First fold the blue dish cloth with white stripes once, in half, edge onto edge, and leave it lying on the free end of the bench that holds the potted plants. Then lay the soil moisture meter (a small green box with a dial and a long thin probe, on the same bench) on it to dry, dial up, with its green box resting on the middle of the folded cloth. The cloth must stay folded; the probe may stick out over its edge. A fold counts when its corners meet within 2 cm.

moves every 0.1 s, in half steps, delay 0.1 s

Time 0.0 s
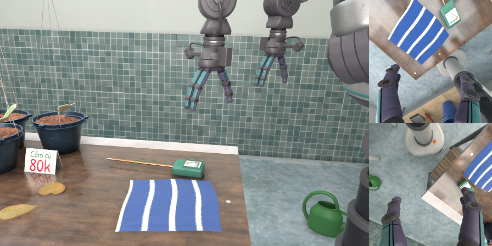C517 R553523433500600500422500438083t500450596i508549597m492549597e603456442 L514527390500600500579500562083t500550596i508451597m492451597e555446387

hold
R504500501 L490510499500504500500t500496500i500504500m500504500
R507500504 L471524499500508500500t500493500i500507500m500507500
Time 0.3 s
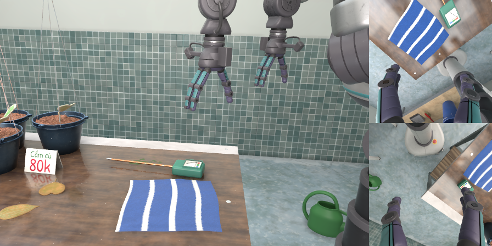C517 R554523433500600500422500438083t500450596i508549597m492549597e603456442 L513528390500600500579500561083t500549596i508452597m492452597e553447387

R510500509 L452538499500516500500t500490500i500510500m500510500
R512498510 L439550499500524500500t500489500i500510500m500510500
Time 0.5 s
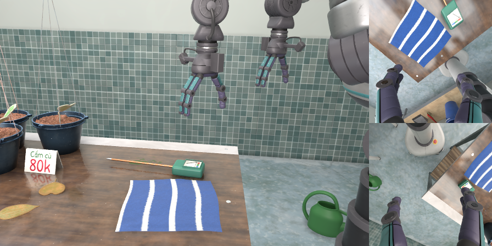C517 R555523434500600500421500438083t500450596i508549597m492549597e604456443 L507532390500600500583500556074t500543596i508458597m492458597e546449387

R512498508 L431558499500530500500t500491500i500511500m500511500
R513500511 L427562498500536500500t500493500i500511500m500511500
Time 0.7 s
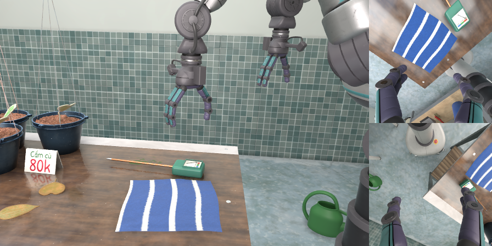C517 R556523435500600500421500438083t500450596i508549597m492549597e605456443 L502536390501600500587500549065t500538596i508462597m492462597e541451387

R515500511 L427562498499538502500t500495500i500511500m500511500
R515500511 L427562500499538502500t500495500i500511500m500511500
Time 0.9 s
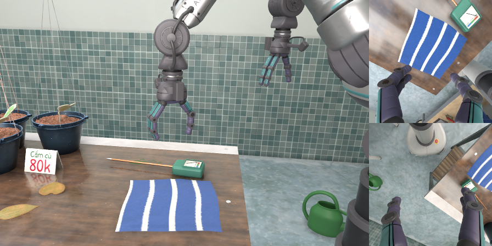C517 R557523436500600500421500438083t500450596i508549597m492549597e606455444 L494544389501600500593500537054t500534596i508469597m492469597e531457386

R515500511 L431566499502536501500t500494500i500512500m500512500
R515500511 L437574499502534501500t500493500i500510500m500510500
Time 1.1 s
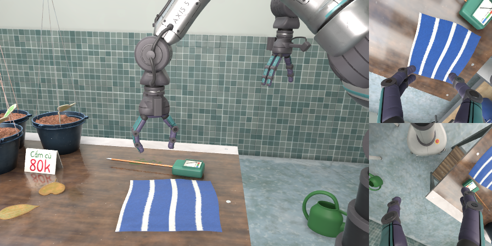C517 R559523437500600500421500438083t500450596i508549597m492549597e607455444 L486551389500600500597500523045t500532596i508475597m492475597e523464385

R515498511 L450576499500528500500t500492500i500505500m500505500
R513498511 L465574499500520500500t500492500i500504500m500504500
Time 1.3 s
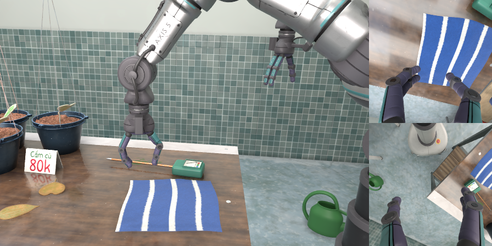C517 R561523438500600500422500438083t500450596i508549597m492549597e609454445 L479559389500600500599500511035t500527597i508481597m492481597e517472384

R512500510 L477564499499510502500t500495500
R510500507 L490552499t500494500
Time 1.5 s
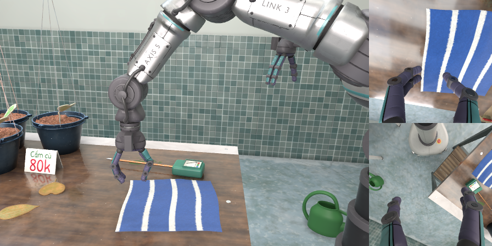C517 R562523440500600500422500438083t500450596i508549597m492549597e611454446 L475569389500600500600500504028t500522597i508483597m492483597e511484384

R509500505 L497532501t500495499i500503499m500503499
L500512500t500488496i500509497m500509497
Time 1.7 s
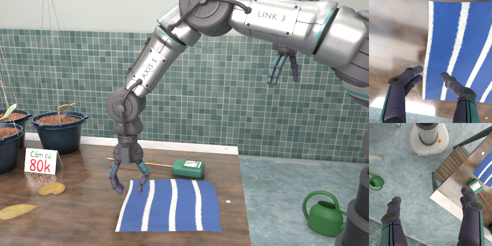C517 R563523440500600500421500438083t500450596i508549597m492549597e612454447 L475573389500600499600500504024t500519596i508484597m492484597e510488384

Lt500498500i500499500m500499500
L500498500
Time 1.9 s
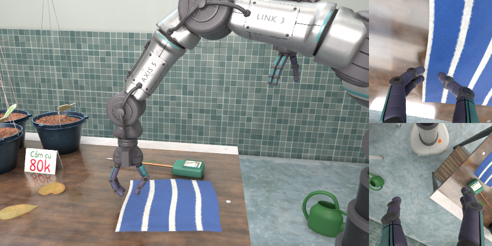C517 R563523440500600500421500438083t500450596i508549597m492549597e612453447 L475573389500600500600500504014t500513595i508488596m492488596e510488384

hold
L499508502i500498500m500498500
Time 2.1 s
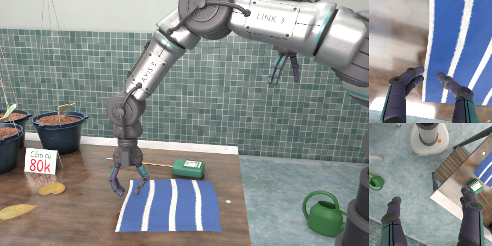C517 R563523440500600500421500438083t500450596i508549597m492549597e612453447 L475573389500600500600500504021t500516596i508484597m492484597e510488384

L499520502503502499500
L499524502
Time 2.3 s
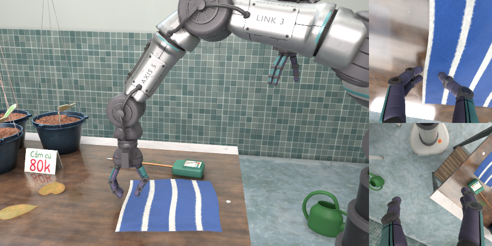C517 R563523440500600500421500438083t500450596i508549597m492549597e612453447 L475575389500600500600500504022t500517596i508484597m492484597e510489384

L500520500
L500512500
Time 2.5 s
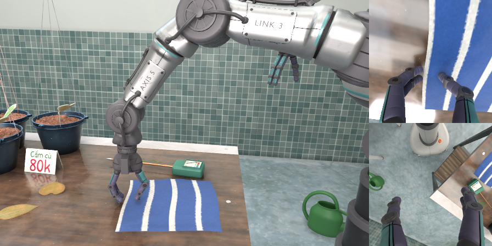C517 R563523440500600500421500438083t500450596i508549597m492549597e612454447 L475578389500600501600500503022t500517596i508484596m492484596e509492383

L500504500
hold
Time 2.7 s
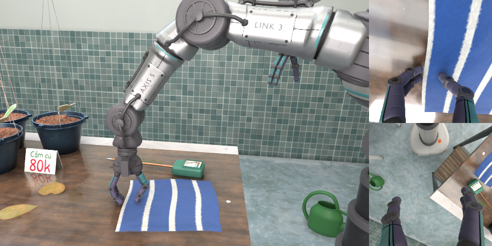C517 R564523440500600500421500438083t500450596i508549597m492549597e612453447 L475578389500600501600500503022t500517596i508484596m492484596e509492383

hold
Lt500498500i500501500m500501500
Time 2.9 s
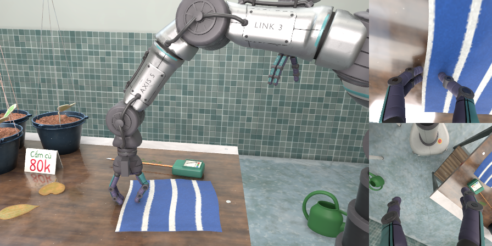C517 R563523440500600500422500438083t500450596i508549597m492549597e612453447 L475578389500600501600500503022t500517596i508484596m492484596e509492383

Lt500499500
Lt500494498i500504499m500504499
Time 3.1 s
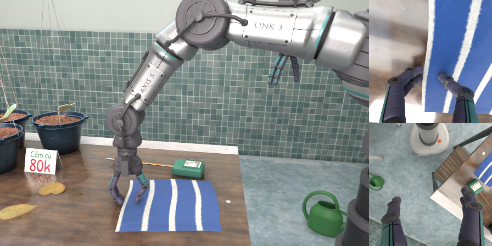C517 R563523440500600500422500438083t500450596i508549597m492549597e612454447 L475578389501600501600499503021t500516596i508484596m492484596e509492383

Lt500499500i500501500m500501500
Lt500499500
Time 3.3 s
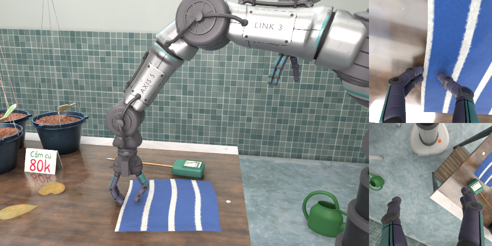C517 R563523440500600500421500438083t500450596i508549597m492549597e612454447 L475578390501600501600499503017t500514595i508486596m492486596e509492383

Lt500494498i500505499m500505499
L500502500t500488495i500510497m500510497
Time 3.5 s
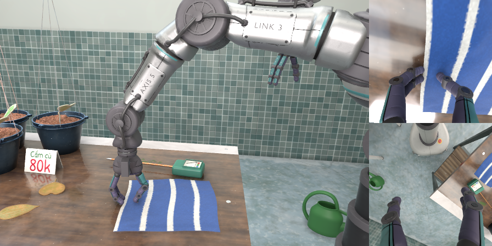C517 R563523440500600500421500438083t500450596i508549597m492549597e612454447 L475578390500600501600500503017t500514595i508486596m492486596e509493383

Lt500486494i500512496m500512496
L500502500t500489496i500510497m500510497
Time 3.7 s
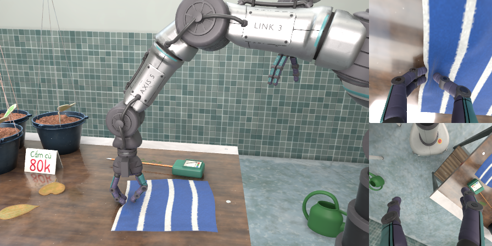C517 R563523440500600500421500438083t500450596i508549597m492549597e612454447 L474579390500600501600500503004t500507592i508492595m492492595e509493383

L500502500t500495499i500505499m500505499
L501502498t500499501i500502500m500502500
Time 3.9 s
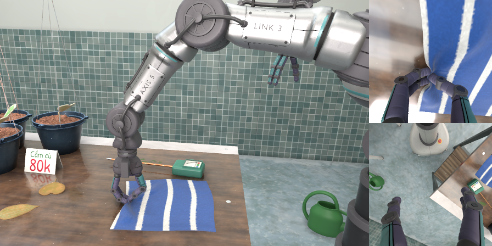C517 R563523440500600500421500438083t500450596i508549597m492549597e612454447 L474579390500600501600500503000t500503591i508495594m492495594e509493383

L501504498t500501502i500500501m500500501
Lt500502502i500499501m500499501
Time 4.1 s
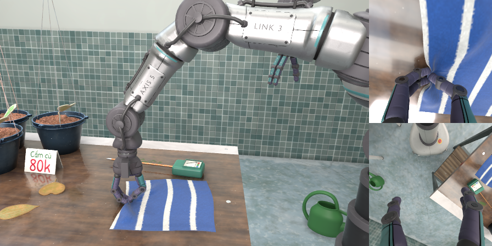C517 R563523440500600500421500438083t500450596i508549597m492549597e612453447 L474579390500600501600500503000t500503592i508495594m492495594e509493383

Lt500503502
Lt500501501i500500501m500500501
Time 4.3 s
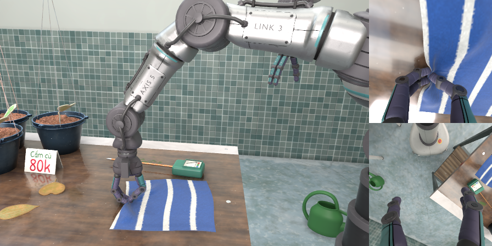C517 R564523440500600500421500438083t500450596i508549597m492549597e612453447 L474579390500600501600500503000t500504593i508495594m492495594e509493383

Lt500499500i500502500m500502500
Lt500496499i500503499m500503499
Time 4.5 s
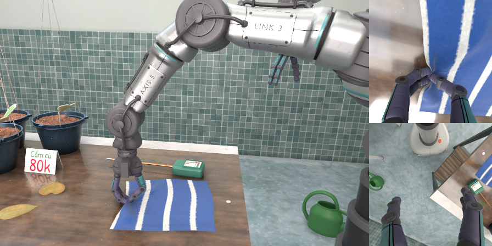C517 R564523440500600500421500438083t500450596i508549597m492549597e612453447 L474579390500600501600500503000t500504593i508495595m492495594e509493383

L502504501t500491496i500507497m500507497
hold
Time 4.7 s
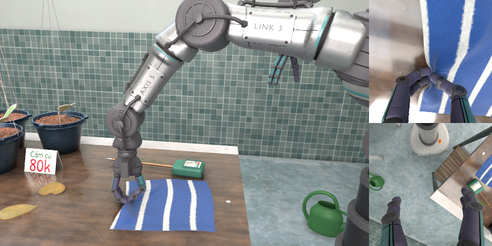C517 R563523440500600500421500438083t500450596i508549597m492549597e612454447 L474579390500600501600500503000t500504593i508495595m492495594e509493383

Li500508497m500508497
Lt500491496
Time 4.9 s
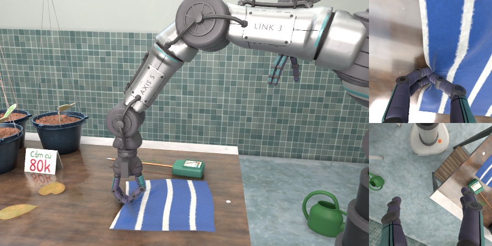C517 R563523440500600500422500438083t500450596i508549597m492549597e612454447 L474579390500600501600500503000t500503593i508495594m492495594e509493383

L501504498
hold
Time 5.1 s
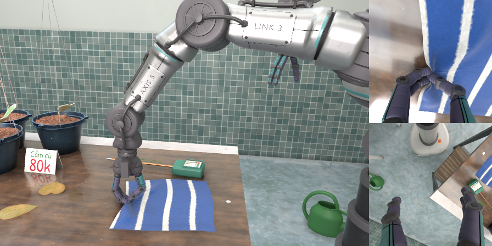C517 R563523440500600500422500438083t500450596i508549597m492549597e612454447 L474579390500600501600500503000t500503593i508496595m492495595e509493383

L503502499499500502500t500491495i500509497m500509497
L504494499497500516500
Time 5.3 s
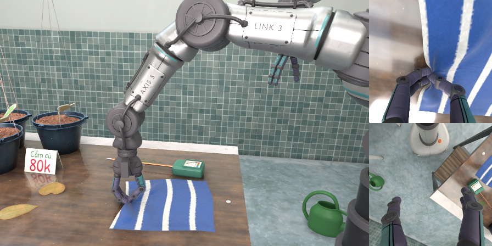C517 R563523440500600500421500438083t500450596i508549597m492549597e612454447 L475579390499600501600501503000t500502593i508496595m492495595e509493383

L506488500497498528500i500509496m500509496
L510486501499498535500t500490494i500509495m500509495
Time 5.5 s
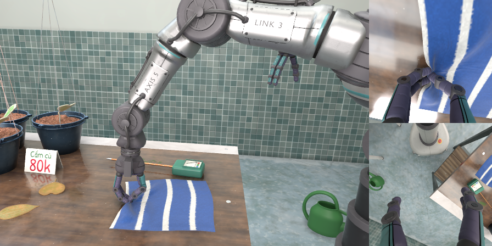C517 R563523440500600500421500438083t500450596i508549597m492549597e612454447 L475578390492600499600508503000t500503594i508496595m492496595e510491384

L513488500499500535500t500489494
L513492500497500535500m500509496
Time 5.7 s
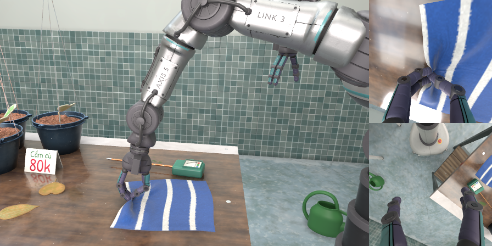C517 R563523440500600500421500438083t500450596i508549597m492549597e612454447 L476576390478598499598522504000t500503594i508496595m492496595e512487386

L513494500499500535500
L510496501499500535500
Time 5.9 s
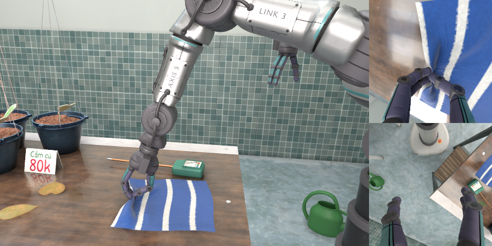C517 R563523440500600500421500438083t500450596i508549597m492549597e612454447 L477576390466594498594534503000t500503594i508496595m492496595e513485388

L508498501499500535500
L508498501499500535500
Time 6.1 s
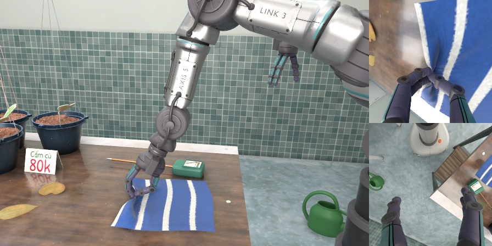C517 R563523440500600500421500438083t500450596i508549597m492549597e612453447 L478575390453588498588547503000t500503594i508496595m492496595e515484390

L508498501499500535500
L508500501499500535500
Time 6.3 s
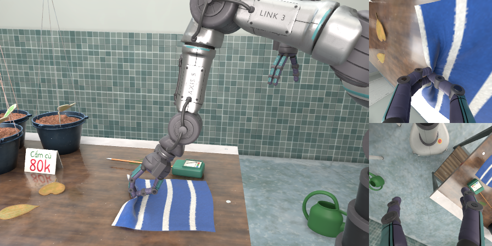C517 R563523440500600500421500438083t500450596i508549597m492549597e612453447 L479575390439579498579561503000t500503594i508496595m492496595e516487394

L510500501497500535500
L513500500497500535500
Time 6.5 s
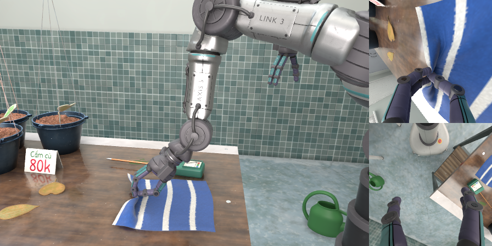C517 R563523440500600500421500438083t500450596i508549597m492549597e612453447 L480575390431573497573569503000t500503594i508496595m492496595e517488396

L521500500500500534500
L537500501500502525500
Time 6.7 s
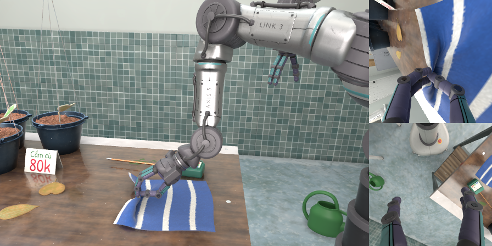C517 R563523440500600500421500438083t500450596i508549597m492549597e612453447 L482575390421561497561580502000t500503594i508496595m492496595e520494401

L552500502499500516500
L558500502499500508500i500509496
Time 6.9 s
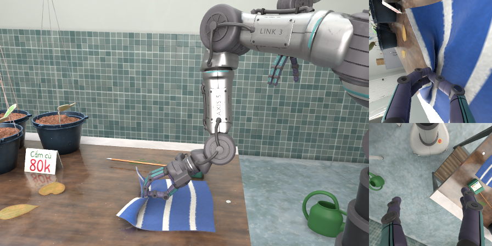C517 R563523440500600500421500438083t500450596i508549597m492549597e612453447 L487575390417555497555583502000t500503594i508496595m492496595e523497404

L559500500
L559500500
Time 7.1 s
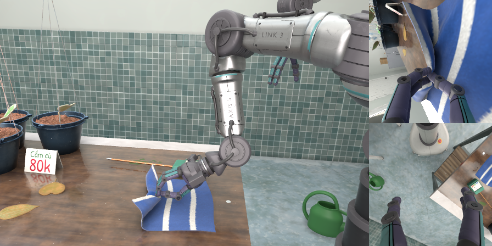C517 R563523440500600500421500438083t500450596i508549597m492549597e612453447 L492575390416554497554584502000t500503594i508496595m492496595e524498405

L559500500m500510495
L558500502500500494500i500510495
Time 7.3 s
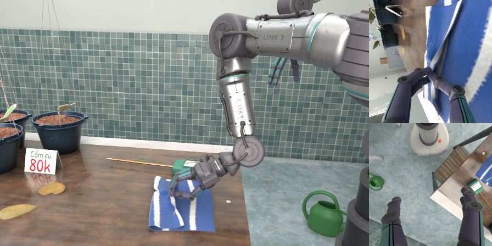C517 R563523440500600500421500438083t500450596i508549597m492549597e612453447 L499575390416554497554584502000t500503594i508496595m492496595e526499407

L556500501499500489500
L550502501500500487500
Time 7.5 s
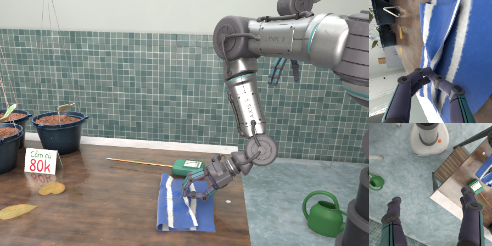C517 R563523440500600500421500438083t500450596i508549597m492549597e612454447 L505575390418557497557582501000t500503594i508496595m492496595e528499409

L539502502502500488500
L521500500501500492500
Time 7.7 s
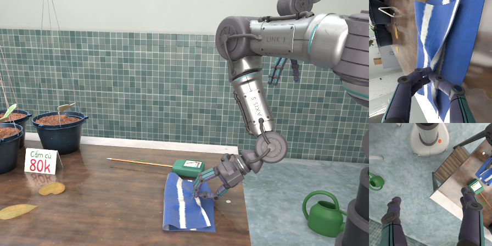C517 R563523440500600500421500438083t500450596i508549597m492549597e612454447 L511575390421561497561579501000t500503594i508496595m492496595e530499410

hold
L500500500
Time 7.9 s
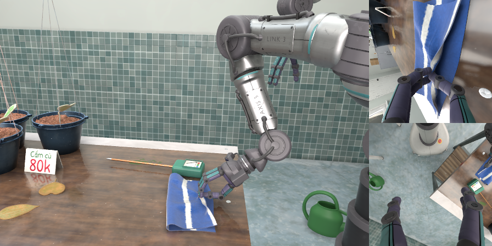C517 R563523440500600500421500438083t500450596i508549597m492549597e612453447 L512575390422563497562578502000t500503594i508496595m492496595e530498410

hold
Li500509496m500509496
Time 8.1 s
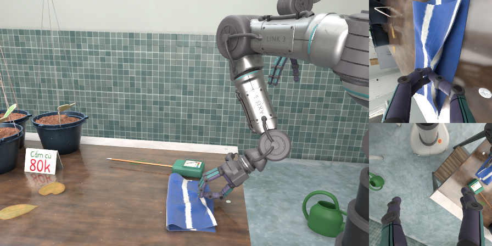C517 R563523440500600500421500438083t500450596i508549597m492549597e612453447 L512575391422563497563578502000t500503594i508496595m492496595e530498410

Lt500495497i500504498m500504498
Lt500504500i500496500m500496500
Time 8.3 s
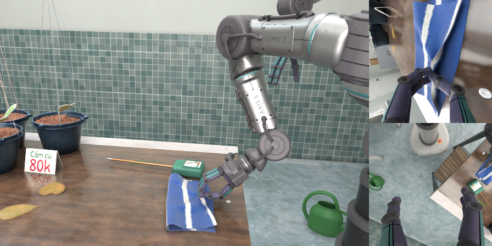C517 R563523440500600500421500438083t500450596i508549597m492549597e612453447 L512575391422563497563578502000t500503594i508496595m492496595e530498410

Lt500511502i500491501m500491501
Lt500512502i500490501m500490501
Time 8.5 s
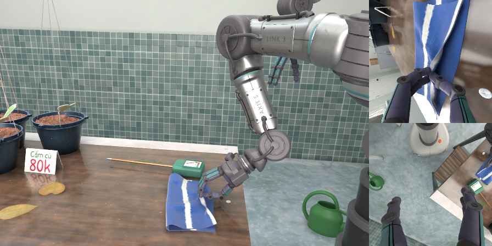C517 R563523440500600500421500438083t500450596i508549597m492549597e612453447 L512575391422563497563578502000t500505594i508495595m492495595e530498410

hold
Lt500503501i500497501m500497501
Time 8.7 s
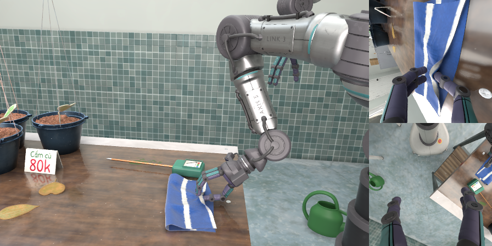C517 R563523440500600500421500438083t500450596i508549597m492549597e612453447 L512575391422563497563578502013t500513596i508488596m492488596e530498410

hold
L504498499
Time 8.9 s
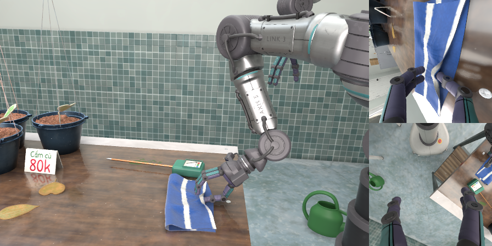C517 R563523440500600500421500438083t500450596i508549597m492549597e612453447 L512575391422563497563578502017t500514596i508486597m492486597e530498410

L516492501503498499500
L527482502503492497500t500502500i500498500m500498500
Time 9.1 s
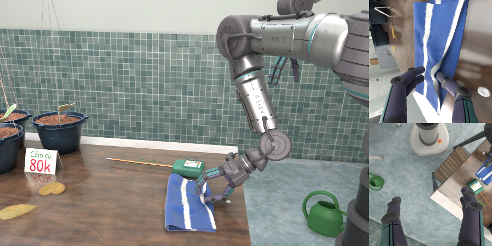C517 R563523440500600500421500438083t500450596i508549597m492549597e612453447 L513575391422563497563578502016t500514596i508487597m492487597e530498410

L525464502510478488500t500505500i500495500m500495500
L517452505517466480500t500508500i500492500m500492500
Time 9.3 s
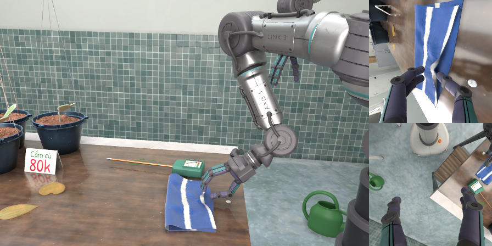C517 R563523440500600500421500438083t500450596i508549597m492549597e612454447 L517571391425566494565575510020t500516596i508485597m492485597e530493410

L507456517520462477500t500510500i500489500m500489500
L498466527520462477500t500511500i500488500m500488500
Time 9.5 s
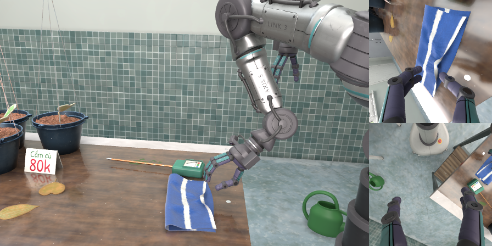C517 R563523440500600500421500438083t500450596i508549597m492549597e612453447 L518567392431571489568570521027t500520596i508481597m492481597e529488408

L490478532520462477500t500512500i500488500m500488500
L484488537520460477500t500511500i500489500m500489500
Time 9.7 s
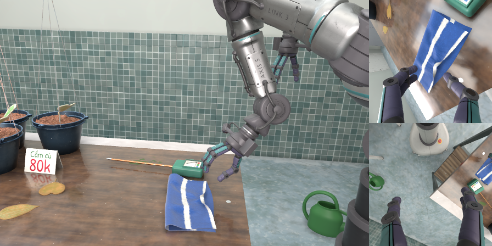C517 R563523440500600500421500438083t500450596i508549597m492549597e612453447 L517564395439578486570561537041t500526596i508474597m492474597e526479403

L481492538520460477500
L482494536520462477500
